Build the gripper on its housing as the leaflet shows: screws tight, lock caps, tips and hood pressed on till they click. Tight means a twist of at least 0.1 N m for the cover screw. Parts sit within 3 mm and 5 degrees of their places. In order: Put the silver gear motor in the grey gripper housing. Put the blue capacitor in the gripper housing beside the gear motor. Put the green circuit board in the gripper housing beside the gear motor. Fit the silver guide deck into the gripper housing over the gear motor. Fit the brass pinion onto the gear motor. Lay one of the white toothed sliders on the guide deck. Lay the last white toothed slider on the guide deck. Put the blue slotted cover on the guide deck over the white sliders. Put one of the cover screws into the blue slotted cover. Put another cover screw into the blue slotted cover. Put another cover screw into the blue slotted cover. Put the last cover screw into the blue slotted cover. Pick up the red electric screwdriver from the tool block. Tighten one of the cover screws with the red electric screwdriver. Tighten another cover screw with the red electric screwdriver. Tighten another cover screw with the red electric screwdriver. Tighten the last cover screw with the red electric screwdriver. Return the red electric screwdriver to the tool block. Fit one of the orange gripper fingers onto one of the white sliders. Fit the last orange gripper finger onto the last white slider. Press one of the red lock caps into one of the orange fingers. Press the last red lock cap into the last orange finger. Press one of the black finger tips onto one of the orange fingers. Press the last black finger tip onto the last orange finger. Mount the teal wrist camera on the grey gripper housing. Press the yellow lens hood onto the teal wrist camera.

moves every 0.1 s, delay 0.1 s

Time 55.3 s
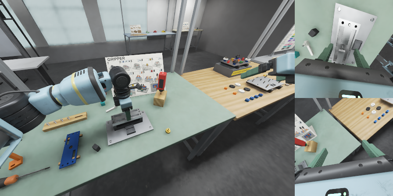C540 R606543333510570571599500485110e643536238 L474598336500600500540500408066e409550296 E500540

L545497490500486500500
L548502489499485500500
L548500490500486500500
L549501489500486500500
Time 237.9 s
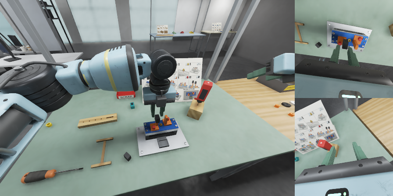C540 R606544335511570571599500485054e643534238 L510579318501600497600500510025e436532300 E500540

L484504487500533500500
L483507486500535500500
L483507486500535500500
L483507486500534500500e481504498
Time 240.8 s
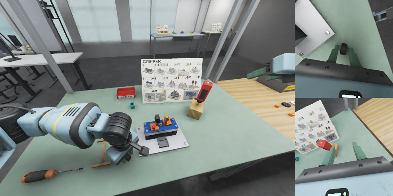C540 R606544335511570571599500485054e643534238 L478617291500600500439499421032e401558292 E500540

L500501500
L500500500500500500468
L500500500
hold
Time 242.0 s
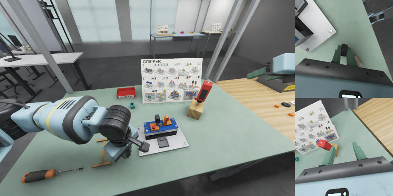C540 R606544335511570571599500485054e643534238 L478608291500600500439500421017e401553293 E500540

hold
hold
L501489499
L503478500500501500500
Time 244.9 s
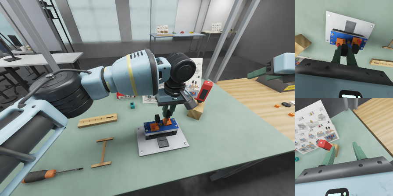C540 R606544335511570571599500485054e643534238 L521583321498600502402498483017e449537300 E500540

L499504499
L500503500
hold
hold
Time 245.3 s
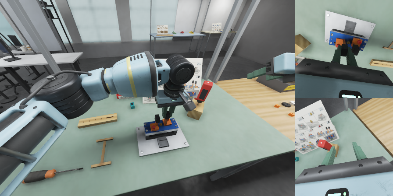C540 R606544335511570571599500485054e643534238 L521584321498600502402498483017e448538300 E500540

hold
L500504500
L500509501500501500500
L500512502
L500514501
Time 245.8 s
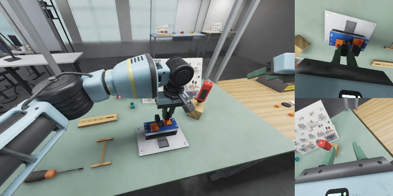C540 R606544335511570571599500485054e643534238 L521586321498600502401498484017e449539300 E500540

L500514501
L500515501
L500511501
hold
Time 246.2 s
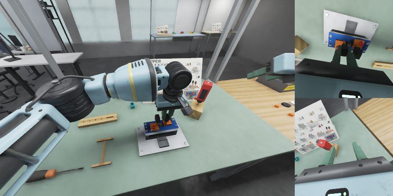C540 R606544335511570571599500485054e643534239 L521589321498600502401498484017e448541300 E500540

L501506501
L501503501500500501514
L501502500
L500501500500500500495
L500498500
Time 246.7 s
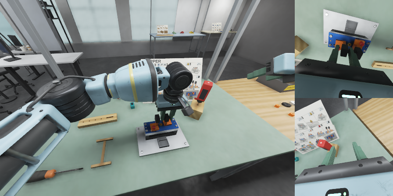C540 R606544335511570571599500485054e643534238 L521590321497600502401497484031e449541300 E500540

hold
L500498500
hold
hold
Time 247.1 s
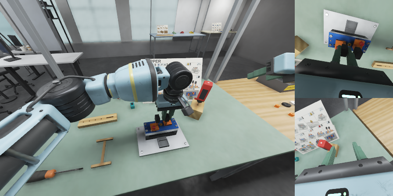C540 R606544335511570571599500485054e643534238 L521589321497600502401498484018e449541300 E500540

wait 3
L500499499
hold
hold
L500499500
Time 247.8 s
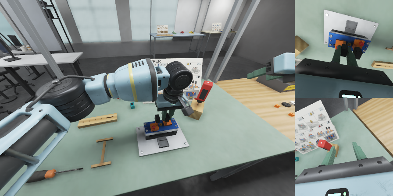C540 R606544335511570571599500485054e643534238 L521589321497600502401498484018e449541300 E500540

hold
L500499500500500500507
hold
hold
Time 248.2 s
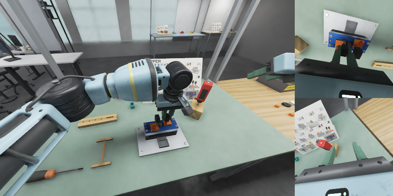C540 R606544335511570571599500485054e643534238 L521589321497600502401498484020e449541300 E500540

hold
L499499500
L499491500
L499482500
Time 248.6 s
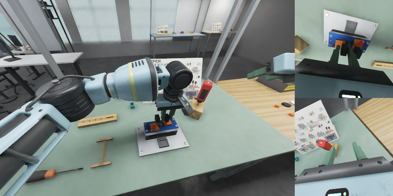C540 R606544335511570571599500485054e643534238 L521589321497600502401498484025e449541300 E500540

L499475501500498500500
L495475504500495500529
L483488515500484500500e488490500
L472504527500473500500
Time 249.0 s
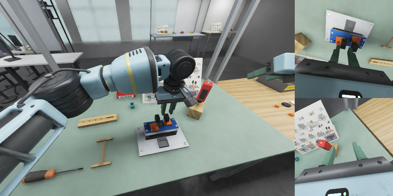C540 R606544335511570571599500485054e643534238 L520579322497600502402498480029e448536300 E500540

L466512534499468499500
L467515535499468499500
L467514535500467500500
L468514533500467500500
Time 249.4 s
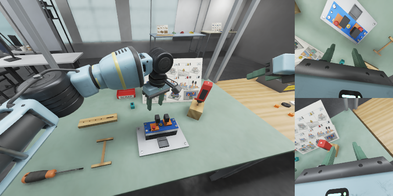C540 R606544335511570571599500485054e643534238 L507583335498600500420498440054e440538301 E500540

L469514532501468499500
L468514533501468500500e491504500
L467513533500468500500
L467512533501468499500
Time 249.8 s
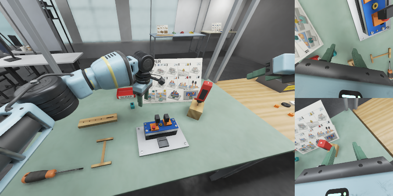C540 R606544335511570571599500485054e643534238 L493589350498600499459499409054e435541301 E500540

L467513534501467499500
L469513533501469500500
L475520527501475500500
L483527519501482500500
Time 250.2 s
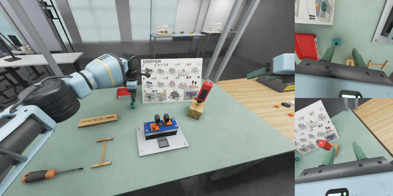C540 R606544335511570571599500485054e643534238 L478595365500600499508499400054e436544301 E500540

L491526511500490500500
L497522504
L499512501
L500504500
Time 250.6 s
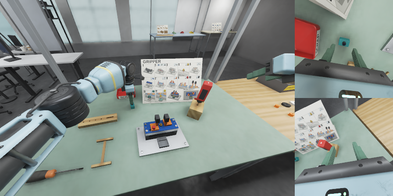C540 R606544335511570571599500485054e643534238 L473606370500600499525499403054e441549301 E500540

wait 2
L500500500
hold
L500501500
hold
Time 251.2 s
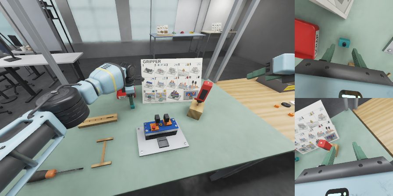C540 R606544335511570571599500485054e643534238 L473607370500600499525499403054e441550301 E500540

hold
hold
L500510500
L499521500
L500526500
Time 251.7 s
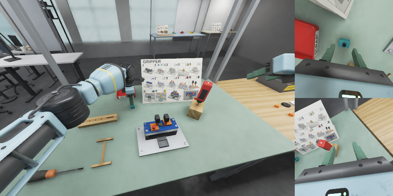C540 R606544335511570571599500485054e643534238 L473608370500600499525499403054e441551301 E500540

L501522500
L501513499
L500504500501499500500
hold
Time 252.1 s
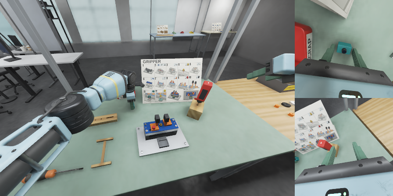C540 R606544335511570571599500485054e643534238 L473617370500600499525499403054e443555300 E500540

hold
hold
L500500500500500500460
L500500500500500500460
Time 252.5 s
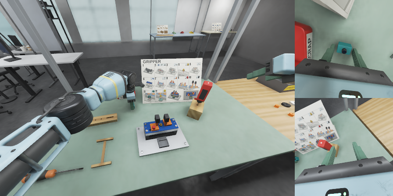C540 R606544335511570571599500485054e643534238 L473618370500600500525500403054e442555300 E500540

L500500500500500500460
L500500500500500500490
L500494500500500500490
L500483501500500500490
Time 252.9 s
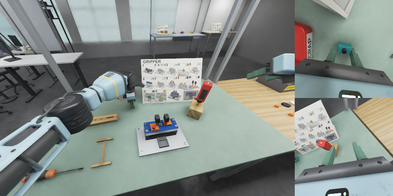C540 R606544335511570571599500485054e643534238 L473618370500600500526500403039e442555300 E500540

L500475501
L500475500e497484503
L500482499
L500491500
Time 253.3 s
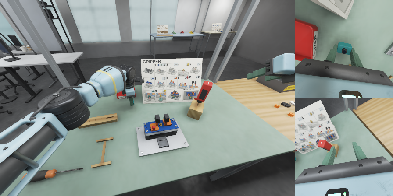C540 R606544335511570571599500485054e643534238 L473609370500600500526500403039e441550301 E500540

hold
L500500500
hold
hold
L499498490500496500500
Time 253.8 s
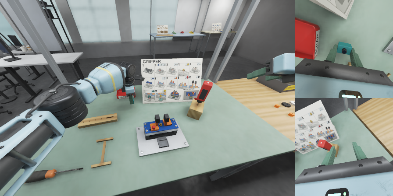C540 R606544335511570571599500485054e643534238 L473606370500600500525500403039e440549301 E500540

L498496479500491500500
L498493470500487500500
L499491463499484500500
L499490458499483500500e460496493
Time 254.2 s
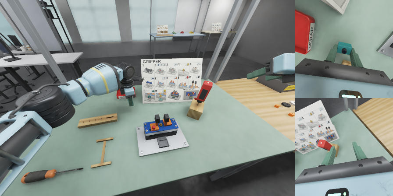C540 R606544335511570571599500485054e643534238 L473605363500600501537501407039e427549300 E500540

L499490452499480500500e461495491
L499489447499478500500e465496490
L502487446499477499500e471496490
L507486448499475500500
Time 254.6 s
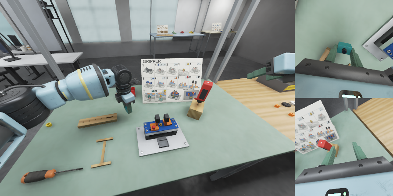C540 R606544335511570571599500485054e643534238 L472600342500600501562501422039e410547297 E500540

L516486451499474500500
L526486456500473500500
L535485464500474500500
L542485471499475500500e532490511
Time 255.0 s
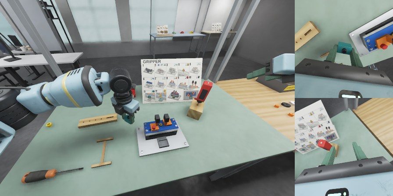C540 R606544335511570571599500485054e643534238 L479594321500600501587501451039e406546295 E500540

L548487477499476500500e539489511
L550488480500477500500e545490510
L551489482500477500500e547491507
L549495484500478500500
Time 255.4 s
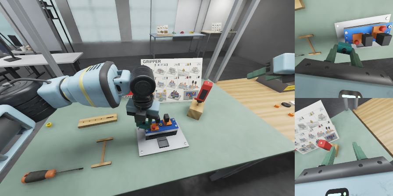C540 R606544335511570571599500485054e643534238 L499588310499600500599501486039e423541300 E500540

L544508485501481499500
L534525488501485499500
L519538494500491499500
L507543497500496500500
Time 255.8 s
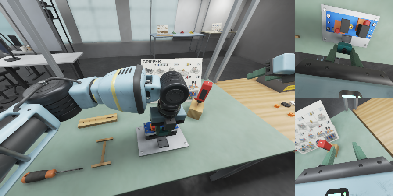C540 R606544335511570571599500485054e643534238 L517592304499600501599501515039e441543301 E500540

L501537499
L500526499e499512499
L500512500e498503500
L499503500
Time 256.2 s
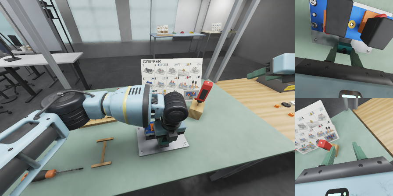C540 R606544335511570571599500485054e643534238 L519607303499600500598501518039e443551300 E500540

L499500500
hold
L500500501
L500501503500500499500
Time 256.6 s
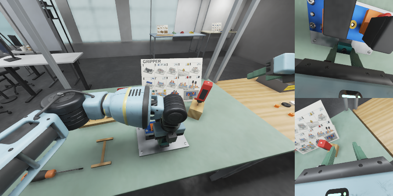C540 R606544335511570571599500485054e643534238 L519608303499600501598501518039e443551300 E500540

L499502503499500499500
L499503502
L500504501
L500505500
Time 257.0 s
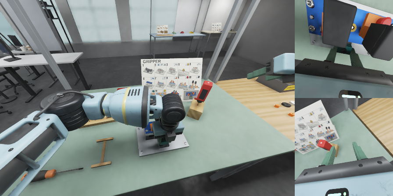C540 R606544335511570571599500485054e643534238 L519609304500600500598500518039e442552300 E500540

L500505499
L500505499
L499504499
hold
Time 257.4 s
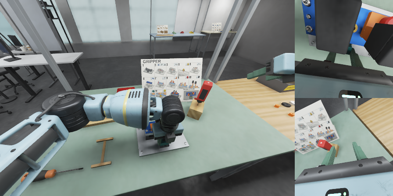C540 R606544335511570571599500485054e643534238 L519611304500600500598500518039e442553300 E500540

L500501500
hold
hold
L500502500
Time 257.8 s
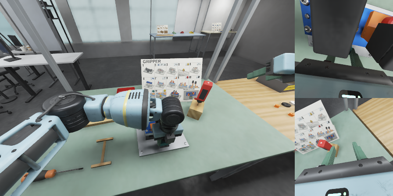C540 R606544335511570571599500485054e643534238 L519612304500600500598500518039e442554300 E500540

L501504500499500500500
hold
L500501500500500499514
L500501500500500499508
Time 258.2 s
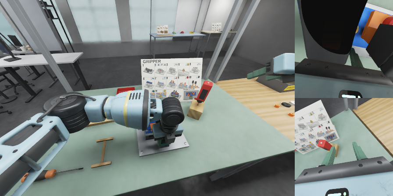C540 R606544335511570571599500485054e643534238 L519613304500600499598500518039e442554300 E500540

hold
hold
hold
hold
L500487500
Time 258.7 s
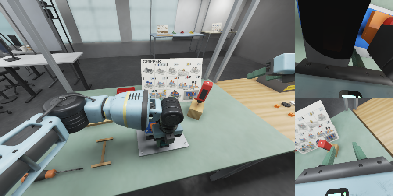C540 R606544335511570571599500485054e643534238 L519613304501600499598500518047e442554300 E500540

L500473500
L500461501
L497455502500499501500e499473501
L483460504500495501500
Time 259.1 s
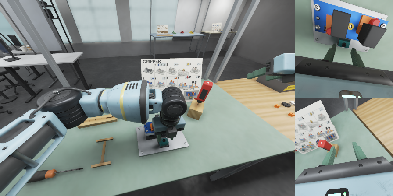C540 R606544335511570571599500485054e643534238 L519600304501600499598500518047e442549301 E500540

L466471506500491500491
L454486508500489500500
L449497509500487500500
L448504510499486500500e451502492
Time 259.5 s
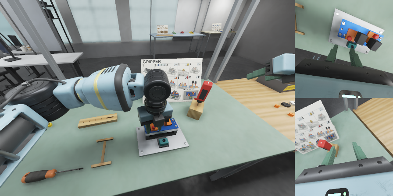C540 R606544335511570571599500485054e643534238 L504590307500600500595500532038e430543301 E500540

L448506510499486500500e451502489
L449507509500487501500e454503486
L449507509500487501500e455504483
L450506509500486500500
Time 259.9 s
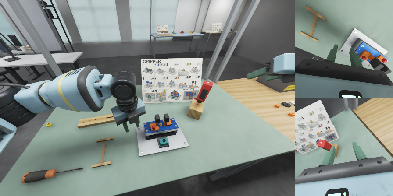C540 R606544335511570571599500485054e643534238 L481592311501600500586500551038e408544296 E500540

L449507509500486501500
L449504510500486501500
L450504510500487500500
L450504511500487500500
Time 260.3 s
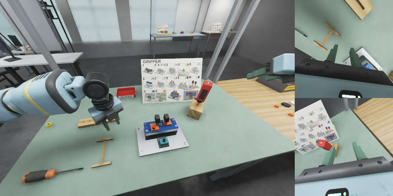C540 R606544335511570571599500485054e643534238 L458595315501600500573500568038e390546286 E500540

L449504511500486501500e471498475
L448504510500486501500e473497474
L449504509500487500500e475500473
L449504509500487500500e478501474
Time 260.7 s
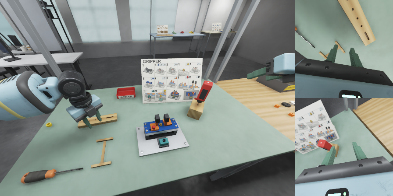C540 R606544335511570571599500485054e643534238 L436596320500600500558500582038e376546275 E500540

L448505509500486501500e482501477
L448505509500486501500e484501478
L448504509500487500500e486500479
L449504509500487500500
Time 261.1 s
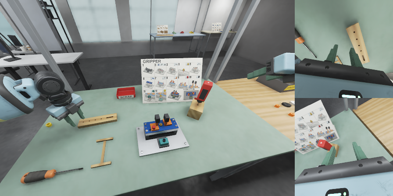C540 R606544335511570571599500485054e643534238 L413598324500600499540500592038e367546264 E500540

L449506510500486501500
L449507510501486501500
L449506509501486501500
L449505509500487500500
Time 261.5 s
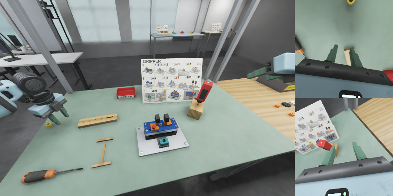C540 R606544335511570571599500485054e643534238 L390601328500600500519500598038e363547257 E500540

L450506510500487500500e499498498
L450506511500486501500
L454506510500487501500
L469513507500492501500
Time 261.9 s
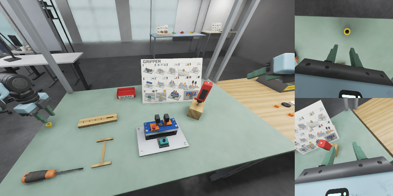C540 R606544335511570571599500485054e643534238 L368603333500600499499501600038e362547256 E500540

L486517504501497501500
L496512502
L499504500500499500500
hold
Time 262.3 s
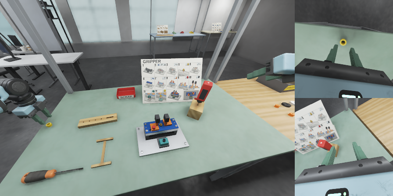C540 R606544335511570571599500485054e643534238 L362609334500600500494500600038e363549257 E500540

hold
hold
hold
L500509499
L499519497
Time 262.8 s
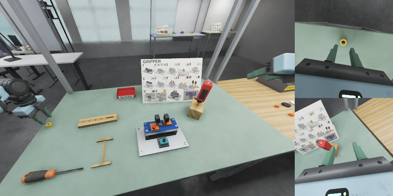C540 R606544335511570571599500485054e643534238 L362609334500600500493500600038e363549257 E500540

L498524497
L499521499
L500513500
hold
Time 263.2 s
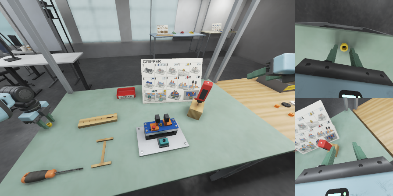C540 R606544335511570571599500485054e643534238 L362618333500600499493501600038e363552257 E500540

hold
L500500500500500500462
hold
L500500500
